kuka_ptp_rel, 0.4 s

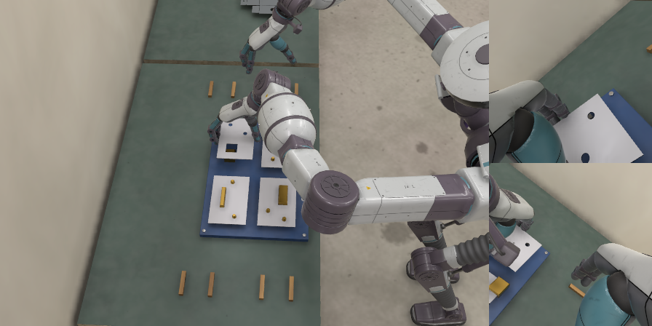R joints 140 61 -83 110 85 -87 44, 716 -277 1040, -20 -2 -98, 98 8 -20, 119, tips 21 -14 151, 30 130 154, 5 131 155. L joints 140 20 -101 96 66 -80 77, 811 -70 922, -2 12 -99, -100 1 2, 105, tips 22 5 154, 30 -120 155, 6 -120 155. Torso joints 281. Base. Camera 652 1089 2342, 7 -60 -80, -100 -7 -4

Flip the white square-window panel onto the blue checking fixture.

R: PTP_REL {A1 -3.13, A2 6.47, A3 2.64, A4 4.60, A5 -0.70, A6 10.95, A7 -12.72}
L: PTP_REL {A1 -0.32, A2 -0.13, A3 -0.07, A4 -0.31, A5 -0.08, A6 0.10, A7 -0.16}
L: GRIP(90.6)
